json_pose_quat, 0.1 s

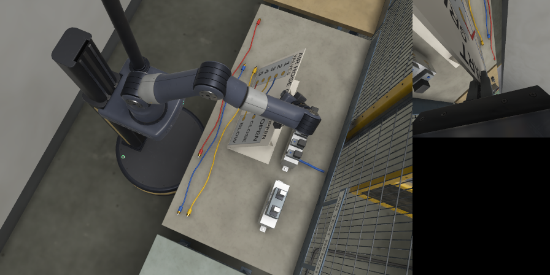R 558 219 1100, -41 60 -68, -86 -2 50, 3. Base. Camera 525 -356 2292, -14 24 -96, 91 41 -3
{"arm": {"position": [0.558, 0.219, 1.100], "rotation": [0.041, -0.596, 0.698, 0.395], "gripper": 0.003}, "base": [0.000, 0.000, 0.000]}

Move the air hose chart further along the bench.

{"arm": {"position": [0.558, 0.219, 1.102], "rotation": [0.040, -0.596, 0.698, 0.395], "gripper": 0.000}}
